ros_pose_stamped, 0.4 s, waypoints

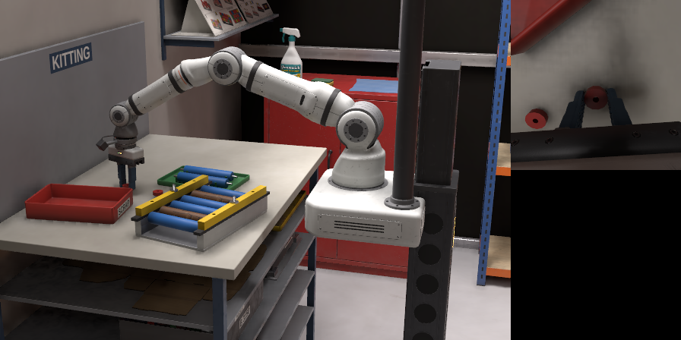R 772 -24 25, 1 1 -100, 93 -37 0, 31. Base. Camera -233 2004 780, 27 -91 -30, -96 -28 0
pose: {position: {x: 0.7724, y: -0.0236, z: 0.0248}, orientation: {x: -0.827, y: -0.563, z: -0.004, w: 0.002}}
gripper: {position: 0.0305}
base: {forward: 0.0000, left: 0.0000, turn_left: 0.000}

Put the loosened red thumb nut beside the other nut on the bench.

pose: {position: {x: 0.7722, y: -0.0233, z: 0.0146}, orientation: {x: -0.826, y: -0.563, z: -0.005, w: 0.001}}
gripper: {position: 0.0202}
base: {forward: 0.0001, left: 0.0000, turn_left: 0.000}
